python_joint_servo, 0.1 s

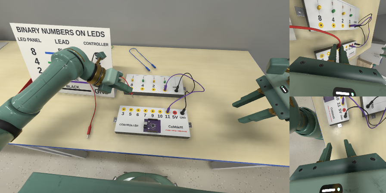R joints 67 80 -42 136 138 -104 -2, 367 -262 184, 0 35 -94, 100 0 0, 40. L joints 48 42 -37 124 100 -91 73, 469 99 115, 18 -64 -75, -26 -76 59, 9. Torso joints 215. Base. Head 5 56. Camera 193 6 485, 56 5 -83, 9 -100 0
right.servo_j([1.165, 1.389, -0.725, 2.378, 2.415, -1.813, -0.034])
right.gripper.move(0.040)
left.servo_j([0.845, 0.734, -0.644, 2.167, 1.746, -1.589, 1.281])
left.gripper.move(0.009)
torso.move(0.215)
base.move(0.000, 0.000, 0.000)
head.move(0.086, 0.977)

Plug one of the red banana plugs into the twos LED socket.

right.servo_j([1.164, 1.389, -0.725, 2.378, 2.415, -1.812, -0.035])
left.servo_j([0.878, 0.661, -0.679, 2.134, 1.676, -1.608, 1.168])
left.gripper.move(0.000)
